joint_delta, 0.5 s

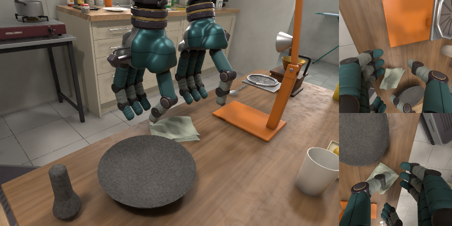R joints 1 66 21 69 -45 60 -107, 820 -20 77, -2 2 -100, -81 59 2, 31, tips 0 -31 232, 37 29 235, 0 28 235, -37 29 235. L joints -8 80 -26 31 20 59 122, 1016 79 90, 20 -22 -95, 57 -76 30, 78, tips 0 55 232, 37 -52 234, 0 -52 235, -37 -53 235. Torso joints 80. Camera 863 -561 399, 4 86 -52, 100 -1 7

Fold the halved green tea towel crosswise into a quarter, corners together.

R507478502524502498501501t500500500i500500500m500500500r500500500 L522497616487353511529485t500490500i500509500m500510500r500510499
